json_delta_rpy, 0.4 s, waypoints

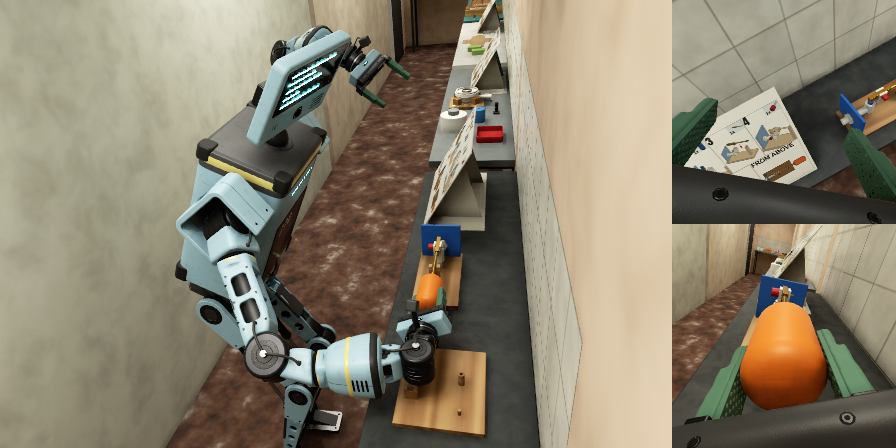R 527 -237 108, -1 100 -1, 90 1 43, 56. L 386 255 460, 80 -21 -56, -49 -76 -43, 110. Base. Camera 664 -1197 887, -29 82 -50, 96 26 -13

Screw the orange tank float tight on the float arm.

{"right": {"position": {"x": 1.0, "y": -0.2, "z": 0.5}, "rotation": {"roll": -1.2, "pitch": 50.3, "yaw": -1.1}, "grip": 0.42}, "left": {"position": {"x": 0.1, "y": 0.3, "z": -0.2}}, "base": {"forward": 0.0, "left": -0.1, "turn_left": 0.0}}
